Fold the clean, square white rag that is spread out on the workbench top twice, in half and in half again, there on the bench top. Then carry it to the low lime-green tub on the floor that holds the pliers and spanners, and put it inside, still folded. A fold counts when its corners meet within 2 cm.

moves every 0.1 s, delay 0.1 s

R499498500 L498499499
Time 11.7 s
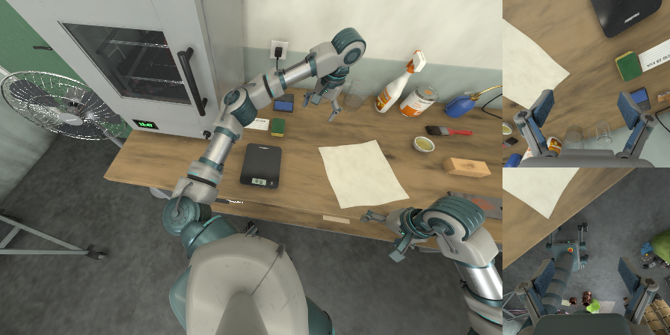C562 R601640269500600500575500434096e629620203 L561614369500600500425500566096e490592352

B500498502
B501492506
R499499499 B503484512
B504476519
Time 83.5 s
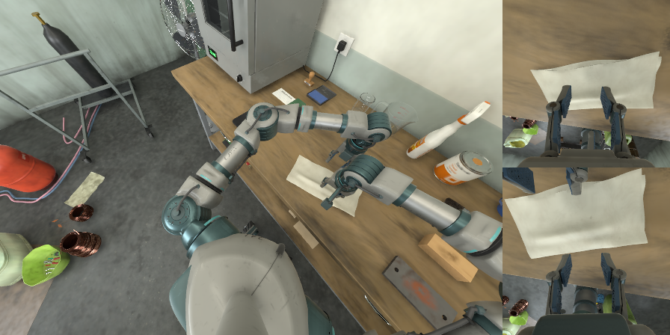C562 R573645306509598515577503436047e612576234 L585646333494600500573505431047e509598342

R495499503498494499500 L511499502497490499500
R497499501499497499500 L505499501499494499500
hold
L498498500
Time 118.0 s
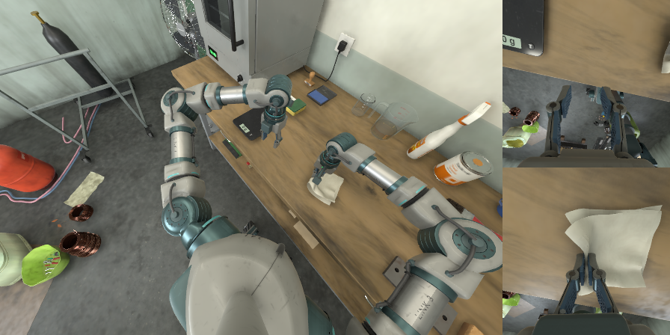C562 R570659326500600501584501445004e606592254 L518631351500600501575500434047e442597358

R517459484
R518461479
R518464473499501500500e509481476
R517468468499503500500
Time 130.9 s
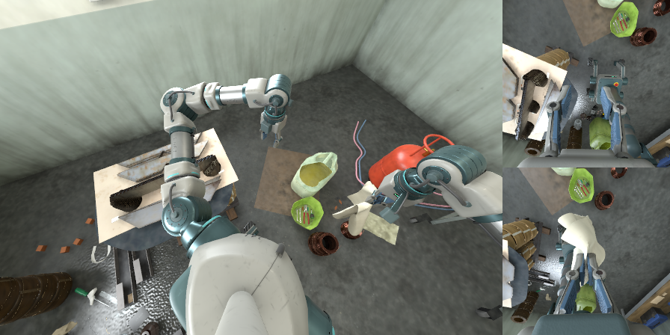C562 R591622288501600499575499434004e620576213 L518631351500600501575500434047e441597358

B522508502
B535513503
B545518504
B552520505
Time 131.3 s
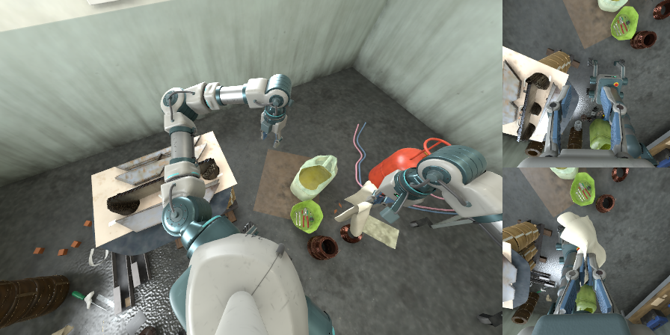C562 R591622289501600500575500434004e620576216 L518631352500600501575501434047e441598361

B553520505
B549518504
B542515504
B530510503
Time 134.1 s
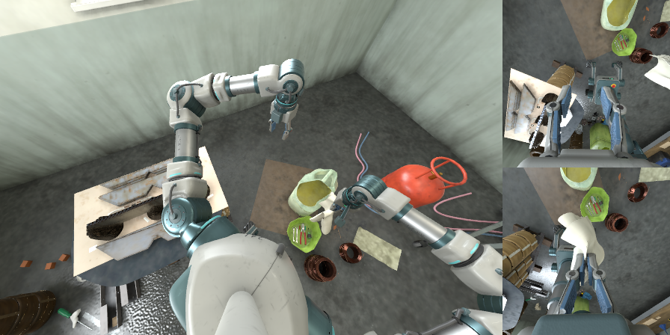C562 R584671294500600499583500444004e623596227 L526624356500600500575500434047e450591358

R493550507501496500500 L508490503
R493550506501496500500 L508490503e510491498
R493550505501496500500 L509490503e509489497
R493551506501496500500 L510491502e512492498
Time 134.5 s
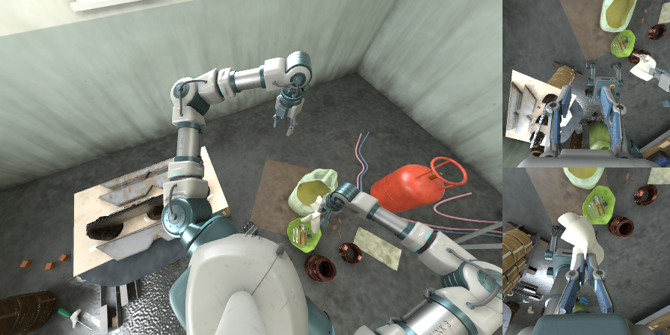C562 R580694297500600499586499449004e621609236 L530621358500600500575500434047e453588357

R492552507501496500500 L510491503e513494498
R492552508501496499500 L509490504
R494548507501497499500 L508490503
R495542506502497500500 L508490503e511492497
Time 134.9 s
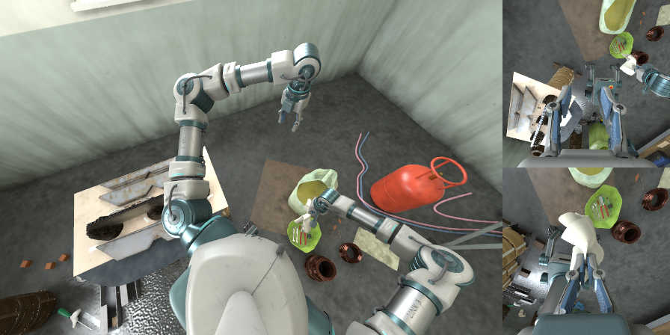C562 R577718301500600499589499455004e616624244 L534617360500600500575500434047e458584356

R496535504502497500500 L507492502e509490496
R496528503501498500500 L506493501e508493497
R497515502501499500500 Le506495498
L501498499
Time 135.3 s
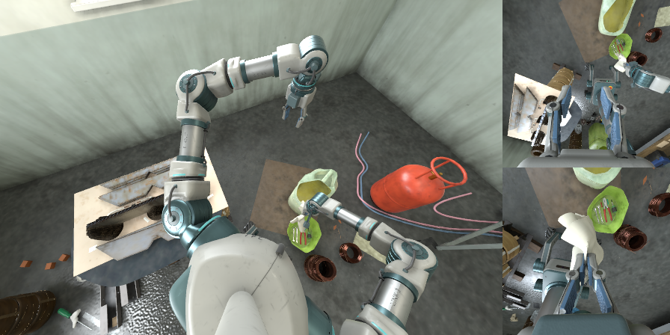C562 R575735303500600499591500458004e611635248 L538614362500600500575500434047e461581355

R500499499
hold
hold
hold
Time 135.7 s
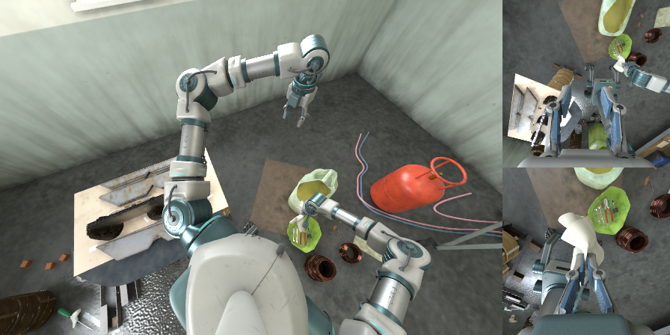C562 R574736303500600500591500459004e610636248 L538614362500600501575500434047e461580354

R501501496 L500501498e504507502
R500506495e502509498 L501505498e505514504
R500510496e502516499 L501510498e505519504
R500514498e502520500 L500514499e505522504
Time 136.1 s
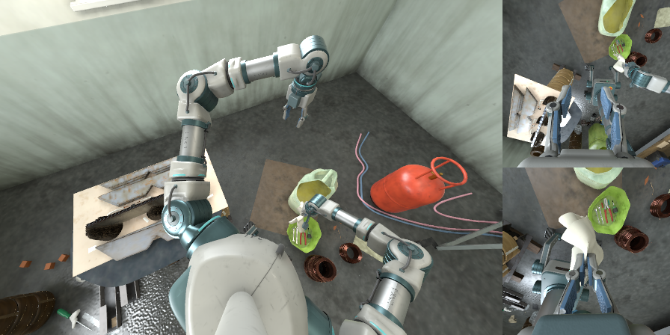C562 R574737302500600500591500459004e611636247 L538614362500600501575500434047e461582355

R499517499e502524500 L500518499e505526505
R499520499499500500500e502527501 L500521499e505528506
R500524498e502529501 L500524498499500501500e505531507
R500525499e502529501 L501524498e505530507
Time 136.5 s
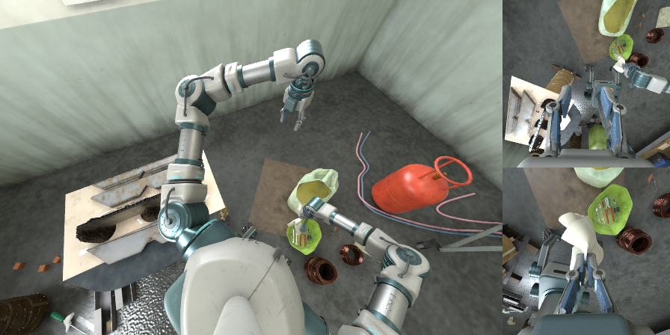C562 R570737298500600499591500459004e609639243 L535615358500600501575500434047e459585353

R500521499e503526501 L501520499e505527506
R500520498e504525501 L500519498e504527506
R500519499e504525501 L500520498e504527506
R499519499e504525501 L500520499e504527506
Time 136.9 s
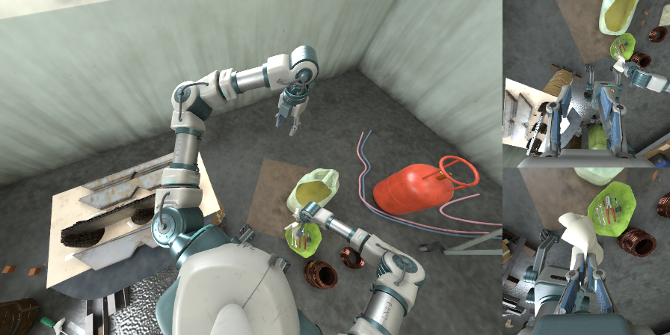C562 R566739293500600499591500459004e605641238 L530616353500600500575500434047e455587351

R499518499e504524502 L500518499e505526506
R500519499e504525502 L500519499e505526506
R500519499500500501500e504524502 L500518498e505525506
R499518499e504524502 L500517498e505525506
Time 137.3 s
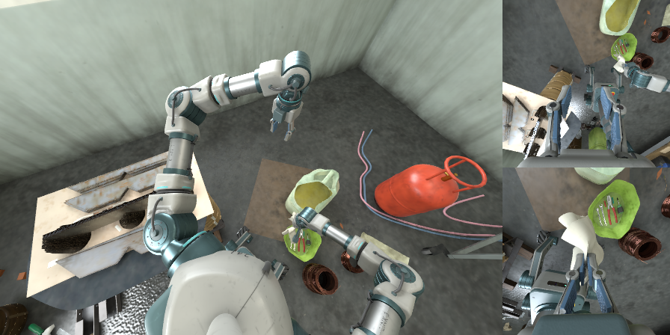C562 R560738287500600499591500459004e602642233 L525616347500600500575500434047e451589348

R499519499e504525502 L500519498e505526506
R500519498e504526502 L500520499e505526506
R500518498e505525502 L500518499e506525506
R500519499e505526503 L500518498e506527507
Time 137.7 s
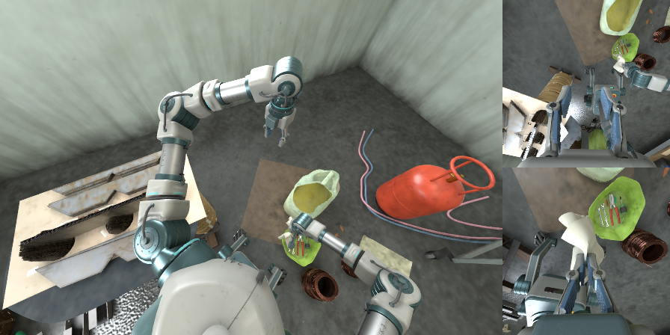C562 R554737280499600499591500459004e599642227 L519615341500600500575500434047e446590344

R500520499e504527503 L500520498e506529507
R499519499e504526503 L500520499e506527507
R500519500500500500500e504526503 L500519499e506526507
R500518499e505526502 L500517498e506525507
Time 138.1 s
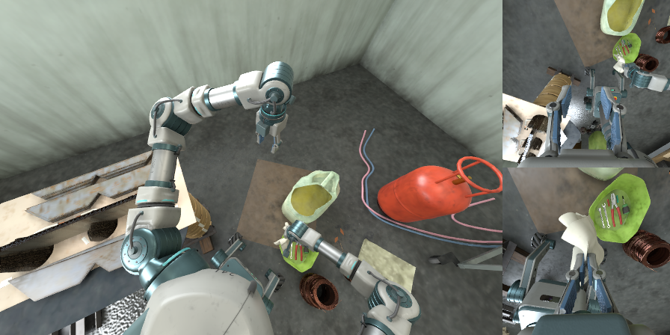C562 R547735272499600499591500459004e594642219 L512613333500600500575500434047e440591339

R500518498e505526502 L500517499e505523506
R500518499e505526502 L500518498e504522506
R500519500e504527503 L500519498e504522506
R500518499e505527503 L500518499e504522506
